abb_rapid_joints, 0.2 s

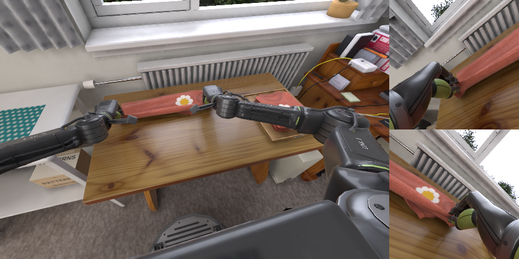R joints 62 49 -77 109 10 -62 77, 588 -196 47, 42 -1 -91, 91 -2 42, 0, tips 17 38 125, 22 51 126, 3 47 125, -13 47 122, -28 49 110. L joints 80 47 -100 108 12 -60 91, 590 175 50, 43 0 -90, -90 0 -43, 0, tips 17 -40 125, 22 -54 127, 3 -47 126, -13 -47 122, -27 -49 110. Torso joints 285. Base. Head -14 52. Camera 96 -19 507, 60 -15 -78, -25 -97 0
T_ROB_R: MoveAbsJ [61.9,48.8,-77.5,108.7,10.3,-62.4,77.2], vmax, fine, tool0;
T_ROB_R: g_MoveTo 0.0;
T_ROB_R: Set_thumb [16.6,37.8,124.6];
T_ROB_R: Set_index [21.9,50.6,125.8];
T_ROB_R: Set_middle [3.5,47.0,124.8];
T_ROB_R: Set_ring [-12.7,46.9,121.7];
T_ROB_R: Set_little [-28.0,48.5,109.6];
T_ROB_L: MoveAbsJ [79.9,46.7,-100.0,108.2,11.7,-60.1,91.1], vmax, fine, tool0;
T_ROB_L: g_MoveTo 0.0;
T_ROB_L: Set_thumb [16.6,-40.4,124.9];
T_ROB_L: Set_index [22.2,-54.1,126.7];
T_ROB_L: Set_middle [3.4,-47.4,126.0];
T_ROB_L: Set_ring [-12.6,-47.3,122.0];
T_ROB_L: Set_little [-27.1,-49.1,109.6];
Set_torso [284.8];
Set_base [0.0,0.0,0.0];
Set_head [-14.2,51.6];

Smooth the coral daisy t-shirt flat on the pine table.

T_ROB_R: MoveAbsJ [60.9,49.5,-77.5,110.5,9.2,-63.3,78.0], vmax, fine, tool0;
T_ROB_R: Set_thumb [21.6,79.8,99.3];
T_ROB_R: Set_index [17.7,25.0,112.4];
T_ROB_R: Set_middle [5.1,36.5,118.1];
T_ROB_R: Set_ring [-12.7,47.1,121.7];
T_ROB_R: Set_little [-27.9,48.5,109.6];
T_ROB_L: MoveAbsJ [79.1,47.5,-99.9,110.1,10.6,-61.2,91.7], vmax, fine, tool0;
T_ROB_L: Set_thumb [21.6,-83.7,98.9];
T_ROB_L: Set_index [18.9,-26.5,113.0];
T_ROB_L: Set_middle [5.3,-35.4,118.3];
T_ROB_L: Set_ring [-12.6,-47.7,122.0];
T_ROB_L: Set_little [-27.0,-49.1,109.6];
Set_base [-0.1,0.1,0.0];
